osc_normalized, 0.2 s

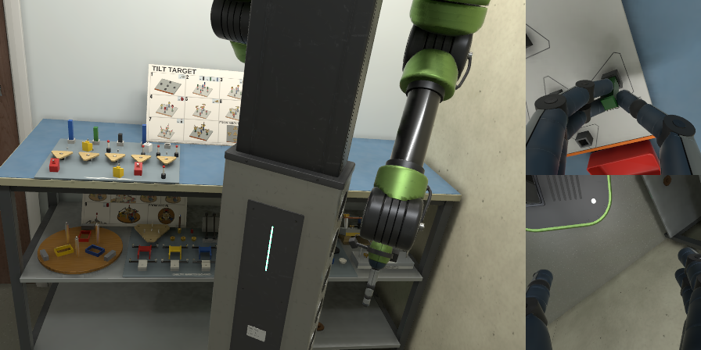R 129 -221 758, 21 0 -98, 98 0 21, 126, tips 0 -75 146, 12 74 147, -12 74 147. L 711 92 923, -1 5 -100, 2 -100 -5, 5, tips 0 11 145, 12 -9 146, -12 -12 146. Base. Camera -948 -214 1509, 86 28 -42, 36 -93 12

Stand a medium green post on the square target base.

[0.000, 0.000, 0.000, 0.000, 0.000, 0.000, -1.00, 0.000, 0.000, 0.000, 0.000, 0.000, 0.000, 0.000, 0.000, 0.000, 0.000, 0.000, 0.000, 0.000, 0.000, 0.000, 0.93, 0.000, 0.033, 0.011, 0.000, -0.015, -0.001, 0.000, -0.059, 0.018, 0.000, 0.000, 0.000]
